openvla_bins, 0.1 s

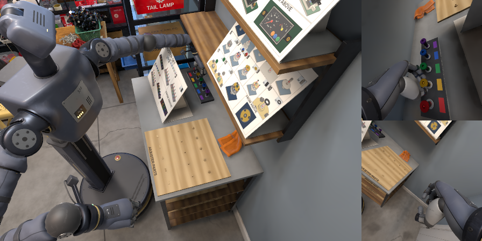R -172 294 689, 1 58 81, 93 -31 22, 11, tips 17 28 107, 17 66 108, 6 43 74, -10 40 66, -21 39 60. L 118 -314 1475, -9 50 86, -68 -66 32, 20, tips 14 -29 124, 23 -65 125, 7 -64 125, -10 -43 56, -22 -42 51. Base. Camera 1082, -1 -58 -81

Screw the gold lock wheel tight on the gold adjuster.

128 128 128 128 128 128 31 128 128 128 128 128 128 128 128 128 128 128 128 128 128 128 128 128 128 128 128 128 14 128 129 129 128 128 128 128 128 128 128 128 128 128 128 128 128 128 128
